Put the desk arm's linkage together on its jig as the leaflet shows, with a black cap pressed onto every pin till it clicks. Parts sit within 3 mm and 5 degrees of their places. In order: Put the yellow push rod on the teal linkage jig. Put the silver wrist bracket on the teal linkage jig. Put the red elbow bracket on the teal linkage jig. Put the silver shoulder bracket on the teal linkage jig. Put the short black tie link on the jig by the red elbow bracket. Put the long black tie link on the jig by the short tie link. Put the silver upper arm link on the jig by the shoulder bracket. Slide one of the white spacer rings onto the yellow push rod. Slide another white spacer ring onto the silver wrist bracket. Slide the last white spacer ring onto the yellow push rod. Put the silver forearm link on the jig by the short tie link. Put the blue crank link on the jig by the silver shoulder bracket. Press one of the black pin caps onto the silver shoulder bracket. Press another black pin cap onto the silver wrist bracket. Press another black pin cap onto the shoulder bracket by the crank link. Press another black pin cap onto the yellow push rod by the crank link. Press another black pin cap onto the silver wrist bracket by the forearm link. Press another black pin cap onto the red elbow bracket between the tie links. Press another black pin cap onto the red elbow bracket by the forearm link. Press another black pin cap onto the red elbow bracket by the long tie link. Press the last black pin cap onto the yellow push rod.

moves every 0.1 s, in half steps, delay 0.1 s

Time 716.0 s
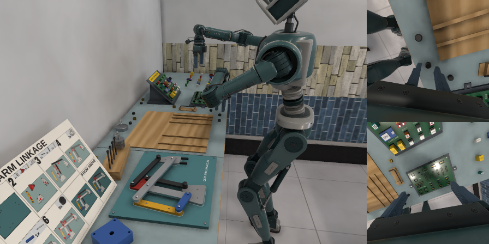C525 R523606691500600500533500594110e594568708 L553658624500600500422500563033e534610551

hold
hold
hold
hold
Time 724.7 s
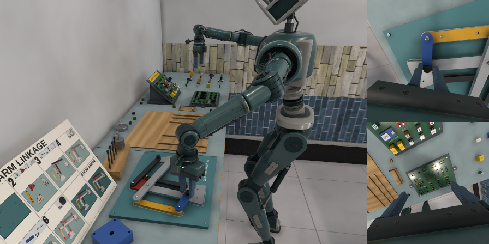C525 R523606691500600500533500594110e594568708 L504655438500600499421500561026e569569462

L500446500500500500506
L502436501
L503440500
L500464500
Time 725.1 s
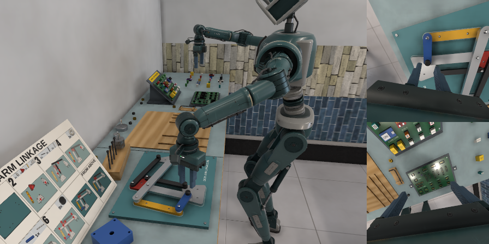C525 R523606691500600500533500594110e594569708 L504643438500600499421500561032e573565461

L500488500
hold
hold
hold
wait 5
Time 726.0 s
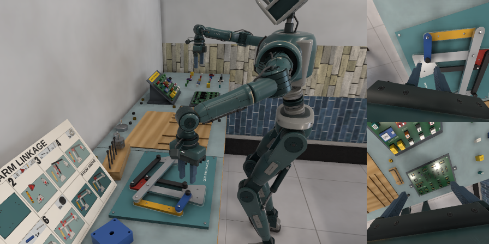C525 R523606691500600500533500594110e594568708 L504641438500600499421500561032e573565460

B500499497
B501496484
L502500501 B503491467
B504487451
L500498503 B505484440
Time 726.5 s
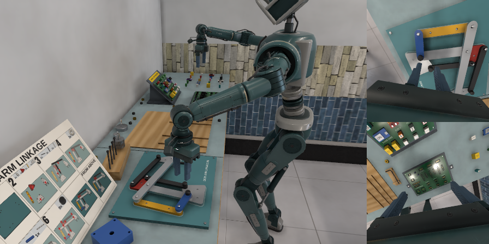C525 R530606700500600501539499592110e605568714 L495641449500600500425500566032e563565469

B505483434
B505483434
B504484440
B504487450
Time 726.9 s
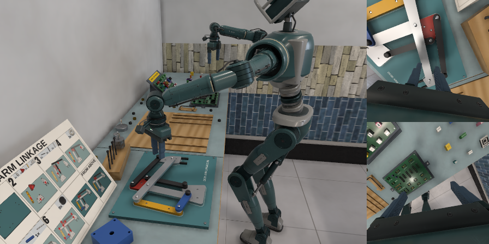C525 R555606724500600501556500583110e631569724 L472641485500600499439500579032e543565491

B503491465
B501495483
B501497490
B503496481
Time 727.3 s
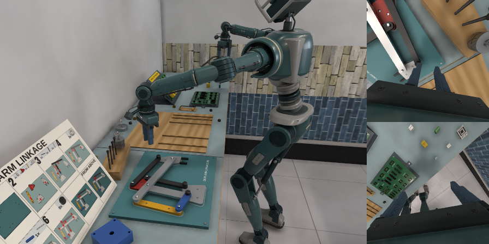C525 R568606734500600500563500578110e642569726 L464641503500600499447501585032e536565501

B506493464
B509489448
B510486438
B511485433
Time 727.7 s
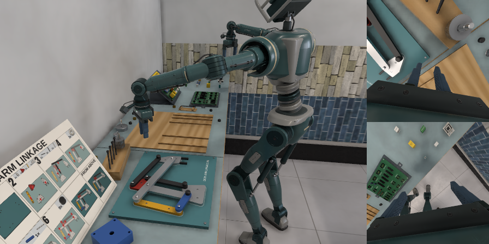C525 R584606745500600501572500570110e660568729 L454641528500600500457500590032e524565520

B510486435
B509487441
B507490453
B505493468
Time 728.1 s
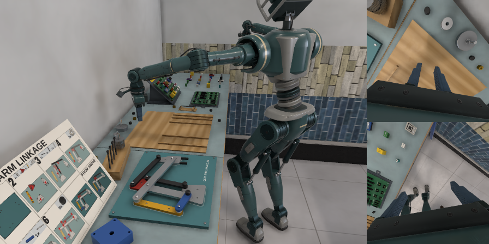C525 R613606758500600501584500555110e683569728 L445641569500600499475501597032e513565547

B503497485
B502498490
B505497479
B509495461
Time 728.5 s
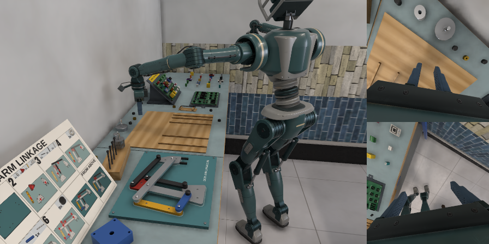C525 R622606760500600501586500550110e689569727 L444641581500600500480500598032e510565555

B512492446
B514490437
B515490433
B515490435
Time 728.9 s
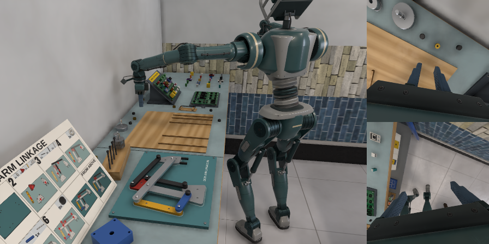C525 R647606767500600501594500535110e710568722 L442641619500600500496500600032e502565585

B513491443
B510493455
B506496470
B503499487
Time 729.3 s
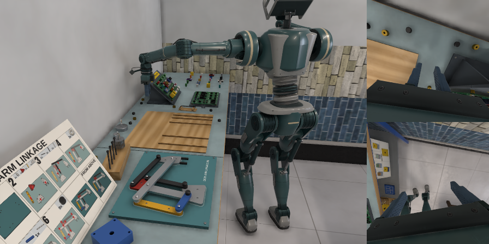C525 R673606769500600501598500520110e725569716 L446641655499600499512501599032e501565609

hold
hold
hold
hold
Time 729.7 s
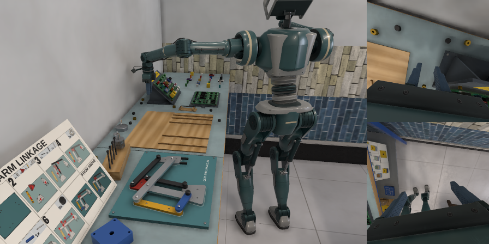C525 R674606768500600501598500519110e725569716 L446641657500600500513500599032e500565609

hold
hold
L478500498501506506500
L454500500503512512500
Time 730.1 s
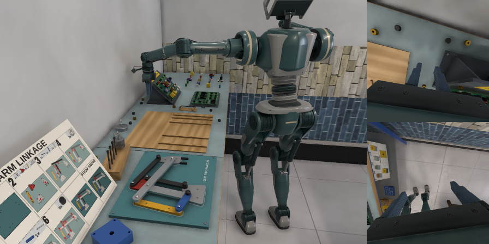C525 R674606769500600501598500519110e725569716 L445641657498600500515500599032e500565609

L438502508503516520500
L434502520504520524500
L445502541508524526500
L460504555508524526500
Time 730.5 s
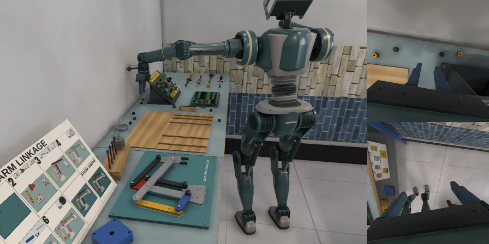C525 R674606769500600501598500519110e725568716 L432642662483598505529500596032e499569614

L481514564507522523500
L494526561507516521500
L498544539504510511500
L499564517502504504500
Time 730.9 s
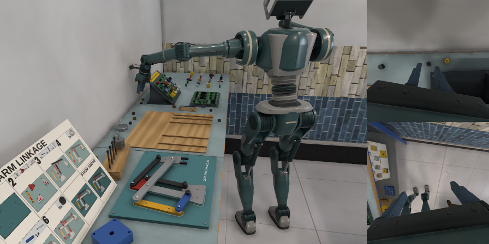C525 R674606768500600501598500519110e725568716 L429644672470594514540499591032e499571617

L503590510
L502608507
L488514503497500500500
hold
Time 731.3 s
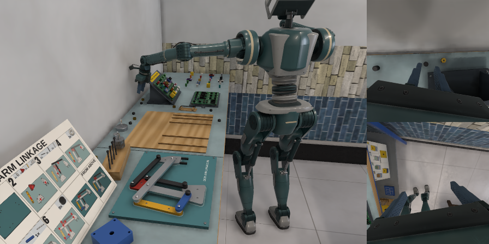C525 R675606768500600501598500519110e725569716 L430644673474595517541495591032e499572617

hold
L494516501496498505500
hold
L497514500
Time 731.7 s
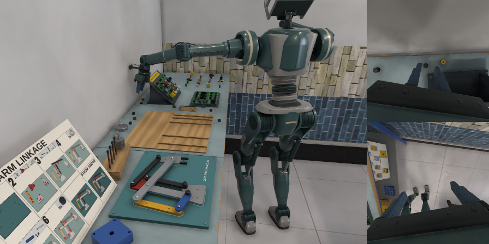C525 R674606768500600501598500519110e725568716 L429644673472594518541495591032e499571617

hold
L497512500
L498510499
L500508500
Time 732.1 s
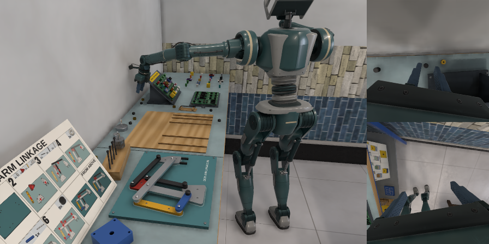C525 R674606768500600501598500519110e725568716 L428644673471594517541496591032e499571617

L500506500
L500504500
L500502500
L499498492503492500500
L496490479510478497500
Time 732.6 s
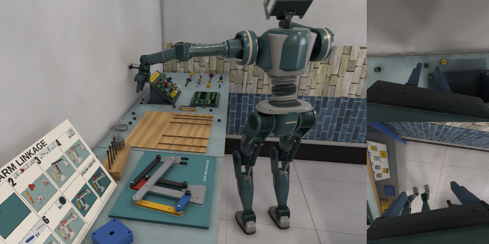C525 R674606769500600501598500519110e725568716 L429644673471594517540496591032e499571616

L494482468518466493500
L495480464523460493500
L495484464525456491500
L496488466527452488500
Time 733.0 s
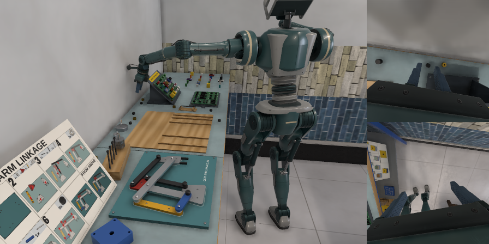C525 R674606769500600501598500519110e725568716 L427640666471593522515482597032e500565609

L499494469530450488505
L499500472531448486500
R500500500 L500506474532446482497
L502512478534444478500
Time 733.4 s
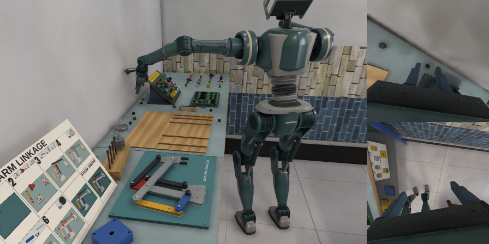C525 R674606769500600501598500519110e725568716 L427639660470590531476461589037e502560604

L505518484536444477500
L506522489537444475500
L505526494535442474500
L505530496536442473500
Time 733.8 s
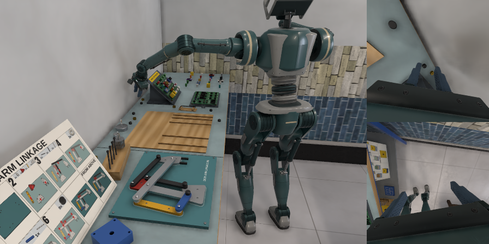C525 R674606769500600501598500519110e725568716 L428644656471586542435450557034e502560602

L508532503536446470500
L507532508537448468500
L507532511536450467500
L507530513533452467500
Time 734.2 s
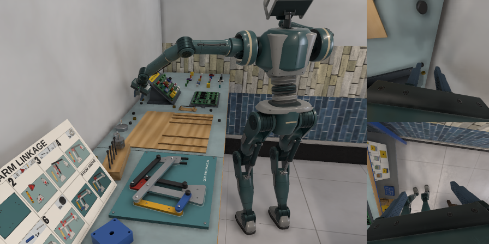C525 R674606769500600501598500519110e725568716 L429650657471580552410459512034e502564603

L503528515533454467500
L502524517532458469500
L503522520526462470500
L502518517522464469500
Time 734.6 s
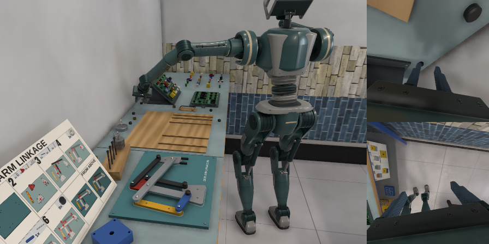C525 R674606769500600501598500519110e725568716 L430656660471574560405484474034e501568607

L501516516514472475500
L499512514507484488500
L499508512
hold
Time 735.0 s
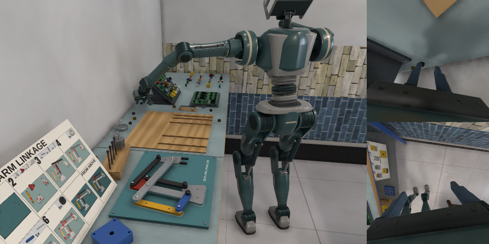C525 R674606769500600501598500519110e725568716 L430659664471573562410501457034e500570610

hold
L500500500
hold
L501502506
L499504514
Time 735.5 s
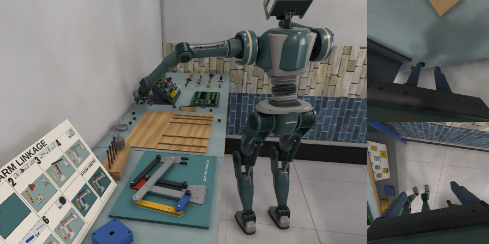C525 R674606769500600501598500519110e725568716 L430660664471573562410500457034e500570610

L496508522
L496510525
L496510525
L496508522
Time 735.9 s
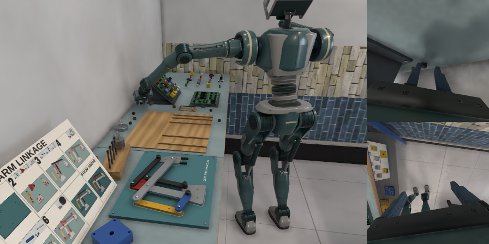C525 R674606769500600501598500519110e725568716 L430661669471573562410500457034e499573614

L497508523
L496508522
L497506518
hold
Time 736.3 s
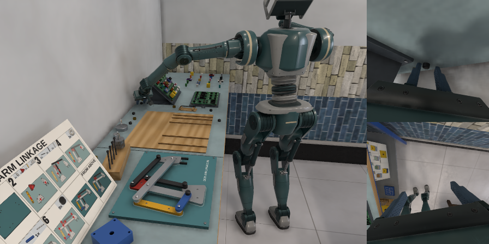C525 R674606769500600501598500519110e725568716 L429663674471573562410500457034e499575618

L500500503
L500500500500500500475
hold
hold
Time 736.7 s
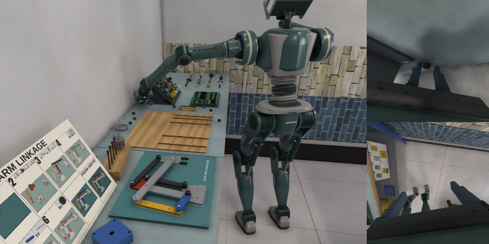C525 R674606769500600501598500519110e725568716 L429663674471573562410500457022e499576618

hold
hold
hold
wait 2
L501496488
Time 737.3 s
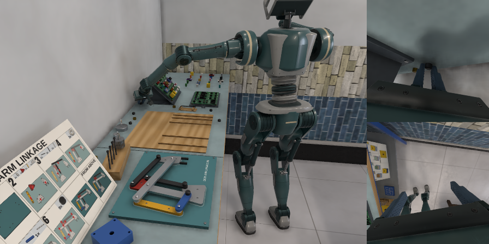C525 R674606769500600501598500519110e725568716 L429663674471573562410500457017e499576618

L504492475
L504488468
L506488469
L506488469
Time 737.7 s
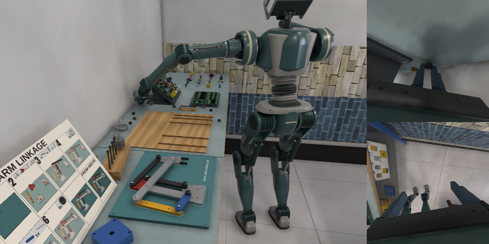C525 R674606769500600501598500519110e725568716 L430661668471573562410500457017e500572613

L506486466
L504476462
L506468456500502500500
L507468442
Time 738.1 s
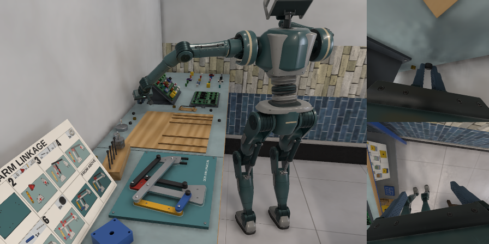C525 R674606769500600501598500519110e725568716 L431656660471573562410500457017e501567606

L509472426500504500500
L509474413500504500500
L508476411500504500500e518482453
L508476408500504500500
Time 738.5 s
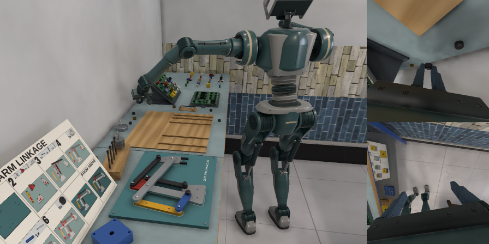C525 R674606769500600501598500519110e725568716 L432650642472573562408500460017e504562597

L510478409501504498500
L507482425501504498500
L505488448500504500500
L502494474
